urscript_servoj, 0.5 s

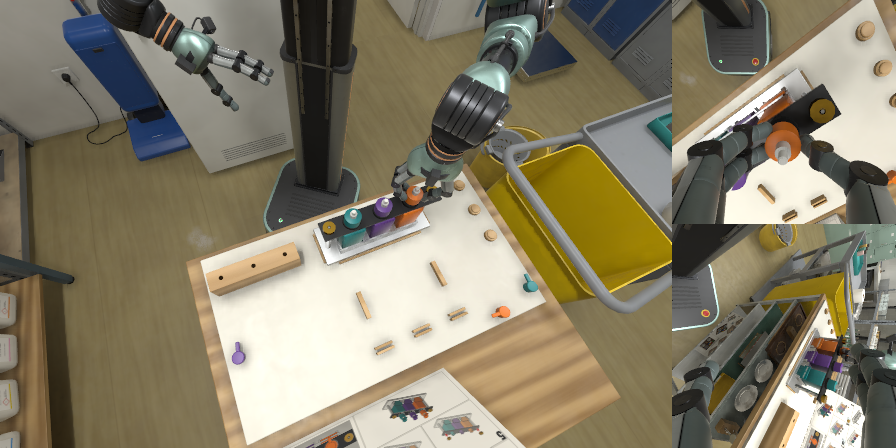R joints -42 8 136 55 -90 -83, 188 -76 196, -3 76 -65, 1 65 76, 126, tips 0 -75 146, 12 74 147, -12 74 147. L joints -19 32 126 32 -103 -73, 312 319 158, -1 -1 -100, 4 100 -1, 24, tips 0 22 145, 12 -19 146, -12 -20 146. Torso joints 945. Base. Camera 641 208 692, -38 -5 -92, -24 97 5
servoj([-0.7348, 0.1422, 2.3734, 0.9637, -1.5669, -1.4476]) # right
rq_move(0) # right
set_thumb([0.000, -0.075, 0.146]) # right
set_index([0.012, 0.074, 0.147]) # right
set_middle([-0.012, 0.074, 0.147]) # right
servoj([-0.3236, 0.5570, 2.2078, 0.5500, -1.8001, -1.2775]) # left
rq_move(206) # left
set_thumb([0.000, 0.022, 0.145]) # left
set_index([0.012, -0.019, 0.146]) # left
set_middle([-0.012, -0.020, 0.146]) # left
set_torso([0.945])
set_base([0.000, 0.000, 0.0000])

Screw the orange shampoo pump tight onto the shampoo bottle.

servoj([-0.7350, 0.1419, 2.3737, 0.9628, -1.5670, -1.4477]) # right
servoj([-0.3159, 0.5356, 2.2069, 0.5222, -1.8151, -2.4192]) # left
rq_move(235) # left
set_thumb([0.000, 0.007, 0.139]) # left
set_index([0.012, -0.008, 0.143]) # left
set_middle([-0.012, -0.008, 0.142]) # left
